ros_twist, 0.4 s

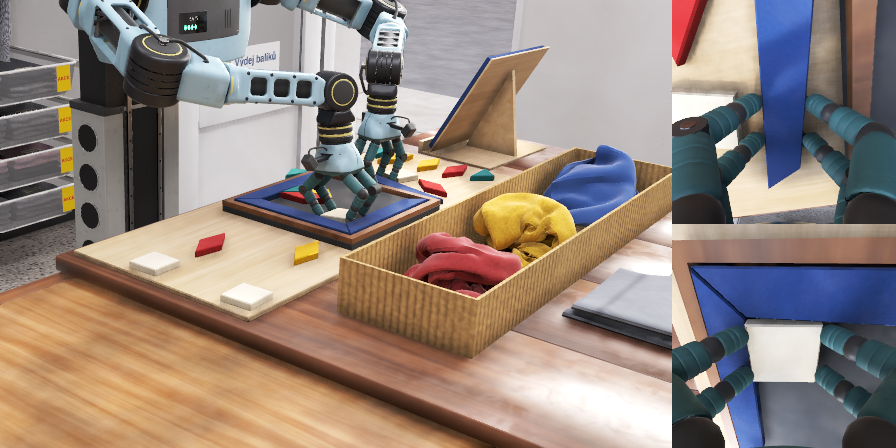R 500 -54 31, 14 0 -99, -99 -2 -14, 49, tips 19 -32 116, 19 33 117, -19 33 117, -19 -33 117. L 396 208 26, 0 0 -100, -22 -98 0, 33, tips 19 24 131, 19 -25 131, -19 -25 131, -19 25 131. Base. Camera 1428 -1368 594, -55 77 -34, 80 60 5

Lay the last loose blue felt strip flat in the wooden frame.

right_twist: {linear: {x: 0.000, y: 0.000, z: 0.000}, angular: {x: 0.00, y: 0.00, z: 0.00}}
right_gripper: {position: 0.056}
right_thumb: {thumb_x: 0.000, thumb_y: -0.015, thumb_z: 0.008}
right_index: {index_x: 0.000, index_y: 0.010, index_z: 0.005}
right_middle: {middle_x: 0.000, middle_y: 0.013, middle_z: 0.008}
right_ring: {ring_x: 0.000, ring_y: -0.012, ring_z: 0.005}
left_twist: {linear: {x: 0.000, y: 0.000, z: 0.000}, angular: {x: 0.00, y: 0.00, z: 0.00}}
left_gripper: {position: 0.015}
left_thumb: {thumb_x: 0.000, thumb_y: -0.015, thumb_z: -0.004}
left_index: {index_x: 0.000, index_y: 0.024, index_z: -0.007}
left_middle: {middle_x: 0.000, middle_y: 0.022, middle_z: -0.007}
left_ring: {ring_x: 0.000, ring_y: -0.022, ring_z: -0.007}
cmd_vel: {linear: {x: 0.000, y: 0.000}, angular: {z: 0.000}}
